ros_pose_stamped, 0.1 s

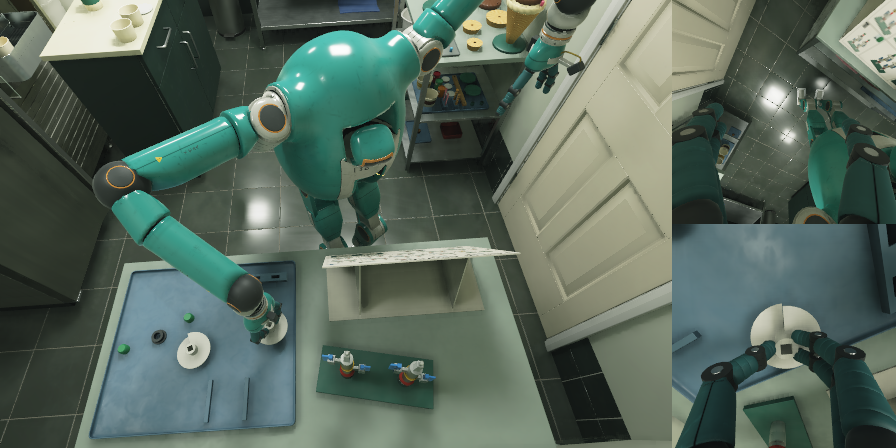R 332 -463 59, 0 0 -100, -57 82 0, 16, tips 0 -16 145, 12 16 146, -12 17 146. L 300 321 360, 0 0 -100, 0 -100 0, 126, tips 0 75 145, 12 -74 147, -12 -74 147. Base. Camera 636 -427 939, -44 26 -86, 56 83 -3
right_pose: {position: {x: 0.3318, y: -0.4632, z: 0.0587}, orientation: {x: -0.299, y: 0.954, z: 0.000, w: 0.000}}
right_gripper: {position: 0.0158}
right_thumb: {thumb_x: 0.0000, thumb_y: -0.0164, thumb_z: 0.1447}
right_index: {index_x: 0.0115, index_y: 0.0162, index_z: 0.1462}
right_middle: {middle_x: -0.0115, middle_y: 0.0169, middle_z: 0.1464}
left_pose: {position: {x: 0.3002, y: 0.3205, z: 0.3602}, orientation: {x: 1.000, y: -0.001, z: 0.002, w: 0.000}}
left_gripper: {position: 0.1261}
left_thumb: {thumb_x: 0.0000, thumb_y: 0.0751, thumb_z: 0.1455}
left_index: {index_x: 0.0115, index_y: -0.0741, index_z: 0.1465}
left_middle: {middle_x: -0.0115, middle_y: -0.0741, middle_z: 0.1465}
base: {forward: 0.0000, left: 0.0000, turn_left: 0.000}

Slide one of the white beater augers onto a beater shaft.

right_pose: {position: {x: 0.3321, y: -0.4623, z: 0.0917}, orientation: {x: -0.300, y: 0.954, z: 0.000, w: 0.001}}
right_gripper: {position: 0.0008}
right_thumb: {thumb_x: 0.0000, thumb_y: 0.0036, thumb_z: 0.1359}
right_index: {index_x: 0.0115, index_y: 0.0015, index_z: 0.1406}
right_middle: {middle_x: -0.0115, middle_y: -0.0001, middle_z: 0.1394}
left_pose: {position: {x: 0.3000, y: 0.3207, z: 0.3601}, orientation: {x: 1.000, y: -0.001, z: 0.002, w: 0.001}}
base: {forward: 0.0001, left: 0.0000, turn_left: 0.000}
